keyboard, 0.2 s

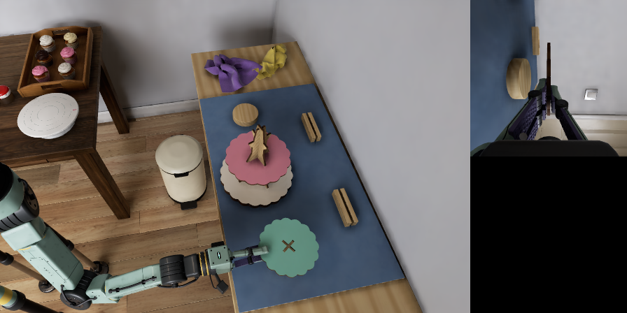R 77 909 303, 98 2 21, 2 -100 0, 5. Base. Camera 999, 0 82 57, 100 0 0

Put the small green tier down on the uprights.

> a1 r28 w3 e1 x5
